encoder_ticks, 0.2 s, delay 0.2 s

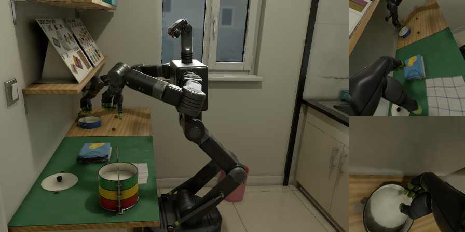R joints 82 46 -90 76 54 -70 78, 612 -347 91, -6 8 -99, 78 -62 -10, 22, tips 15 29 124, 21 65 125, 4 66 125, -13 66 122, -27 68 109. L joints 99 82 -79 107 121 -79 -43, 384 334 294, 0 0 -100, -35 94 0, 96, tips 15 12 123, 21 -106 124, 4 -106 125, -13 -107 122, -28 -104 102. Torso joints 276. Base. Camera 314 1625 700, -14 -94 -31, -99 14 3
2983,2569,1022,2909,2660,1255,2933,22,15,29,124,21,65,125,4,66,125,-13,66,122,-27,68,109,3173,2980,1152,3260,3428,1151,1558,96,15,12,123,21,-106,124,4,-106,125,-13,-107,122,-28,-104,102,276,0,0,2048

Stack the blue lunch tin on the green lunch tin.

2983,2569,1022,2909,2660,1255,2933,22,15,28,124,21,65,125,4,66,125,-13,66,122,-27,68,109,3173,2981,1152,3260,3429,1151,1557,96,15,12,123,21,-106,124,4,-106,125,-13,-107,122,-28,-104,102,276,0,-4,2048
